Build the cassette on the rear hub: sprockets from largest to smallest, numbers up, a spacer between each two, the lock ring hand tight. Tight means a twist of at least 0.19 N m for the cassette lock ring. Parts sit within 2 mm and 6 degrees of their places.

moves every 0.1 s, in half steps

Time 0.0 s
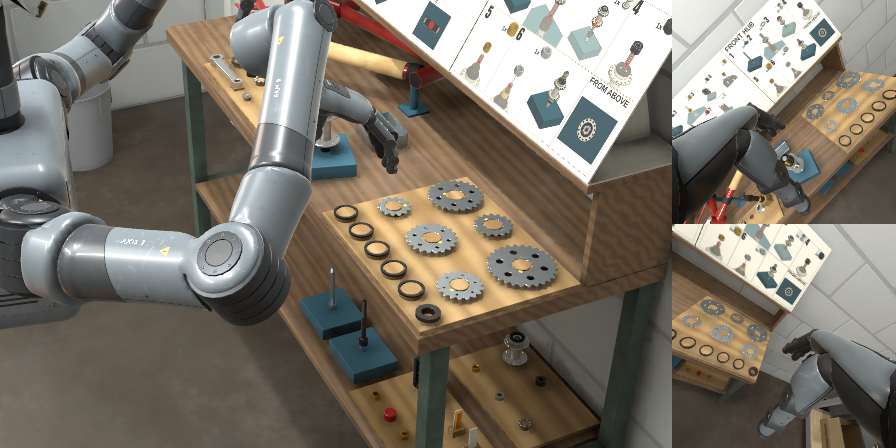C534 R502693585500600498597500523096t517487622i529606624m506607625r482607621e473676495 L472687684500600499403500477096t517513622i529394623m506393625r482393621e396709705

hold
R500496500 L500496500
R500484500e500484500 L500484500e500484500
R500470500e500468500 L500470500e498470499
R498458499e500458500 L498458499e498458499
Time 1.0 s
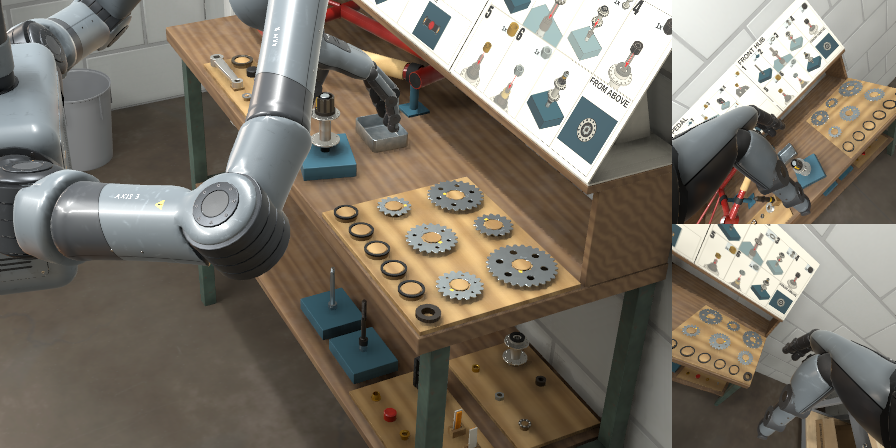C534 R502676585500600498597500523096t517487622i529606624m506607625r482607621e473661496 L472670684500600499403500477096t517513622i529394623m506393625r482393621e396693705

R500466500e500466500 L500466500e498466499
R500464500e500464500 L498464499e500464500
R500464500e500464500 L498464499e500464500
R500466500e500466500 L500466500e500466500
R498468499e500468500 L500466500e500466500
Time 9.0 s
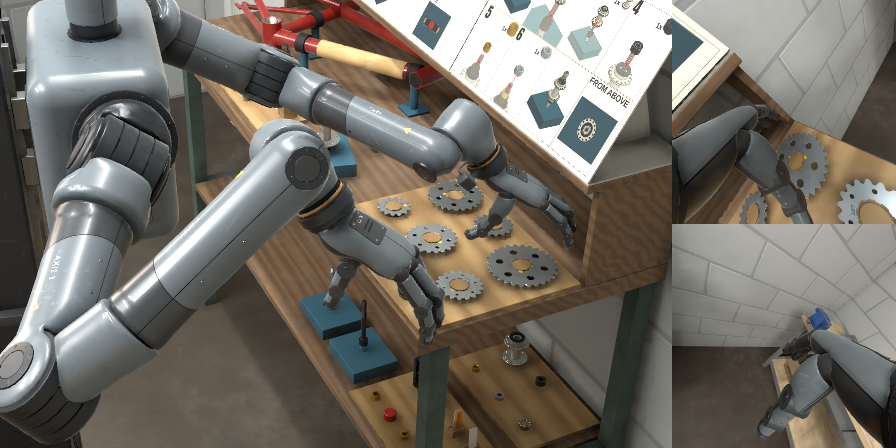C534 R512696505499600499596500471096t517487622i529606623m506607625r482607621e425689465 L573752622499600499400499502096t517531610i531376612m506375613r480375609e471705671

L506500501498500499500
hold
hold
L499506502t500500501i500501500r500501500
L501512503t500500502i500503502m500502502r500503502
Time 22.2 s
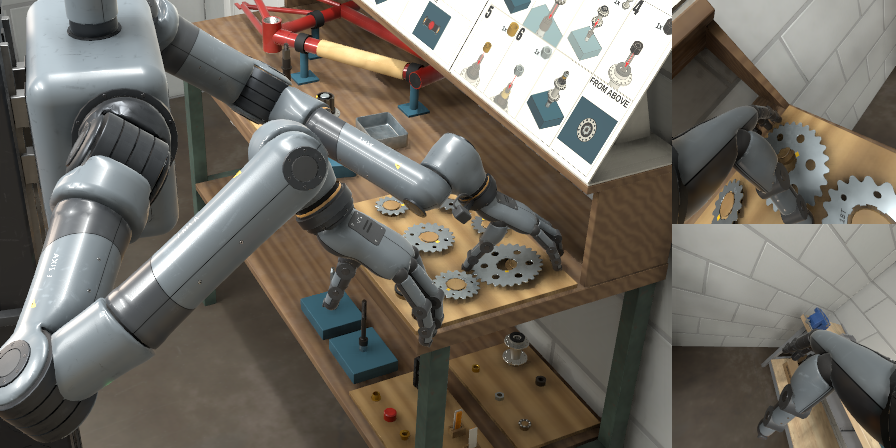C534 R512696505500600498596500471096t517487622i529606623m506607625r482607621e424689465 L571766624502600499400502493096t517526615i530381615m506380616r481380613e467711668

hold
L500502500
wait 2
L500500500
L502500501
L504498502
L505498503
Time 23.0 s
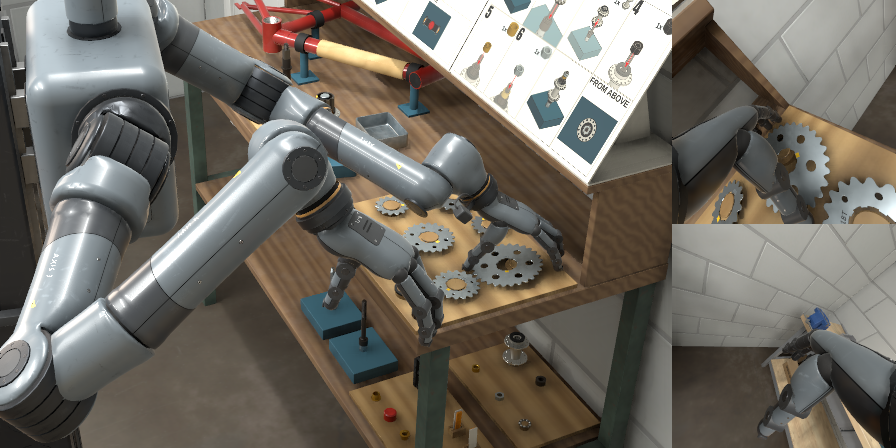C534 R512695505500600498596500471096t517487622i529606623m506607625r482607621e424689465 L571766624502600499400502493096t517527615i530381615m506380616r481380613e468710668

L506498501
L507498499
L507498499
L508500502
L508500502
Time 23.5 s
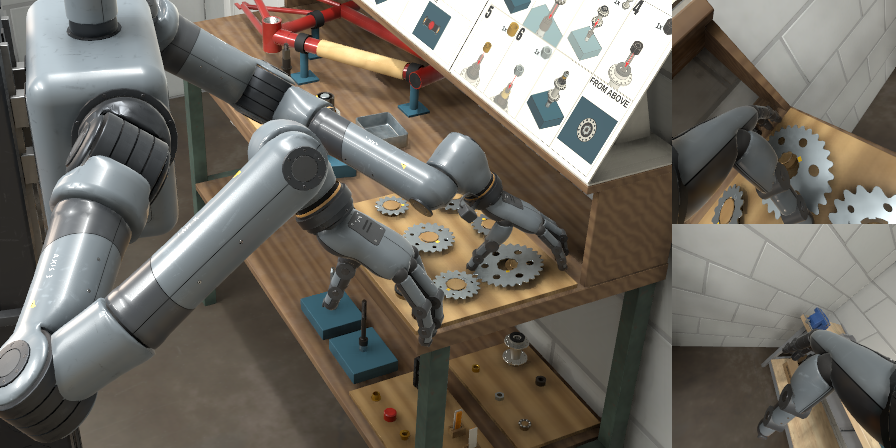C534 R512695505500600498596500471096t517487622i529606623m506607625r482607621e424689465 L573766625502600499400502493096t517527615i530381615m506380616r481380613e469710667

L506500501
L506500501
L508502502t500499500
L508502502
L506502501
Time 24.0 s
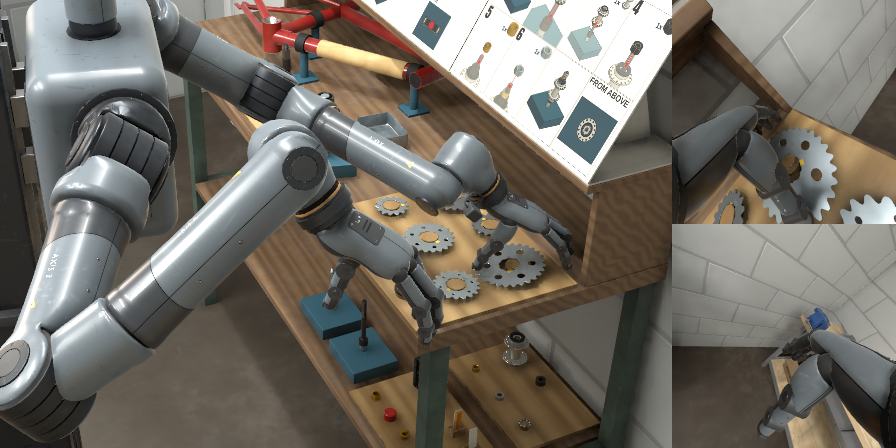C534 R512695505500600498596500471096t517487622i529606623m506607625r482607621e424689465 L575765625502600499400502493096t517525616i530381615m506380616r481380613e470709666

L506502501
L506502501t500501500
L508502502
L509502500t500501500
L509500500
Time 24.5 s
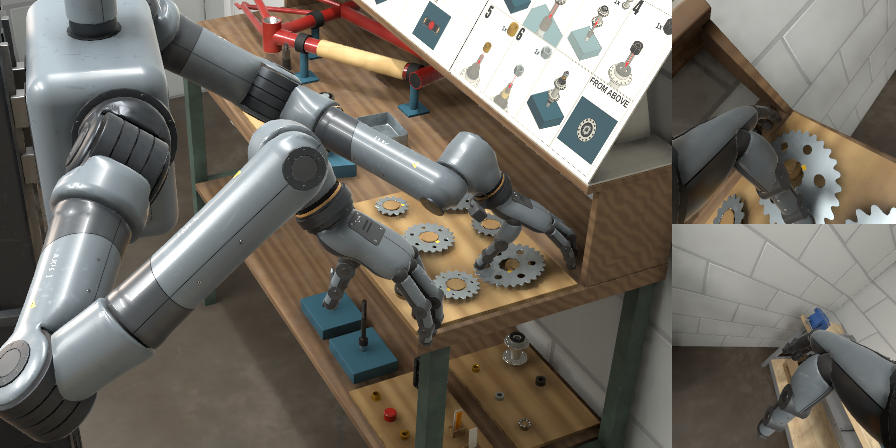C534 R512695505500600498596500471096t517487622i529606623m506607625r482607621e424689465 L577765625502600499400502493096t517528615i530381615m506380616r481380613e471708664

L506500501
L504502502t500498500
hold
L502502501
hold
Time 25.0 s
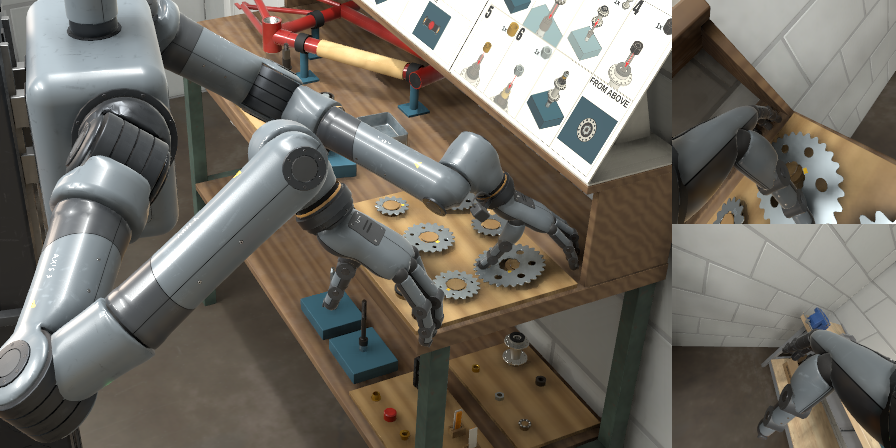C534 R512695505500600498596500471096t517487622i529606623m506607625r482607621e424689465 L578766625502600499400502493096t517528614i530381615m506380616r481380613e472708664

L498500499
L496500498t499499500
L495500497t499501499
L492500498t499503498e498498510
L492500498t500504498
